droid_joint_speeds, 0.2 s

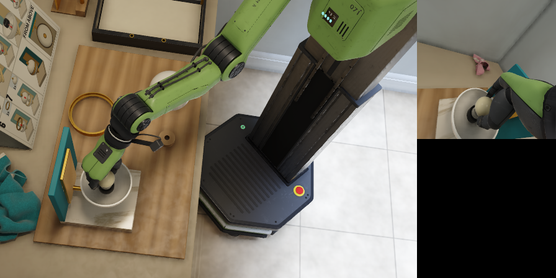R joints 33 -4 70 -66 -5, 664 -112 179, 0 0 -100, 99 11 0, 25, tips 14 18 124, 15 71 125, 7 45 69, -10 42 62. Torso joints 883. Base. Camera 864 253 1357, -37 -23 -90, -76 63 15

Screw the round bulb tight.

[0.01, 0.00, -0.02, 0.01, 0.00, 0.67, -0.001, -0.017, 0.000, 0.010, 0.019, 0.000, 0.000, 0.000, 0.000, 0.000, 0.000, 0.000, 0.000, 0.000, 0.000, 0.00]
